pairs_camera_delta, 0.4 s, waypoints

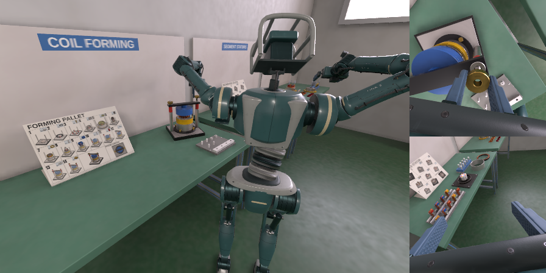R 687 -322 1056, 19 5 98, 97 11 -19, 110. L -57 -293 1359, -2 90 44, 100 5 -7, 35. Base. Camera 599, 2 -90 -43

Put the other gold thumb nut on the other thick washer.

R: position x=+0 y=+0 z=+0 rotation rx=-0.1 ry=+0.1 rz=-0.1 | L: position x=-1 y=+4 z=+7 rotation rx=+0.4 ry=-16.0 rz=-7.6 grip=-35 | base forward=+0 left=+0 turn_left=+0.0
